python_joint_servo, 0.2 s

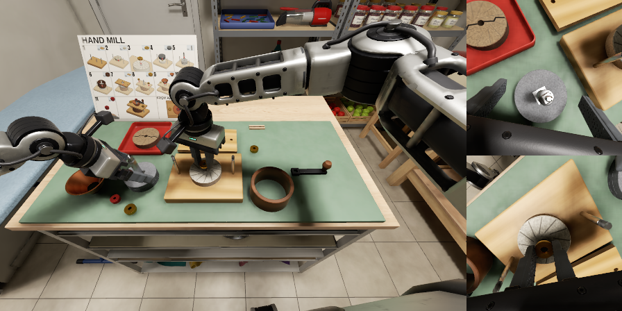R joints 92 8 -103 86 -87 77 -74, 431 25 94, 0 0 -100, 49 87 0, 25. L joints 69 66 -85 113 -104 52 1, 454 214 74, 33 -35 -88, -74 -68 0, 110. Torso joints 473. Base. Head -8 49. Camera 117 -11 473, 65 -9 -76, -14 -99 0
right.servo_j([1.610, 0.143, -1.797, 1.494, -1.513, 1.352, -1.286])
right.gripper.move(0.025)
left.servo_j([1.206, 1.146, -1.480, 1.971, -1.809, 0.906, 0.012])
left.gripper.move(0.110)
torso.move(0.473)
base.move(0.000, 0.000, 0.000)
head.move(-0.139, 0.857)

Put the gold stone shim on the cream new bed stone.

right.servo_j([1.606, 0.143, -1.800, 1.498, -1.516, 1.349, -1.282])
right.gripper.move(0.017)
head.move(-0.138, 0.857)
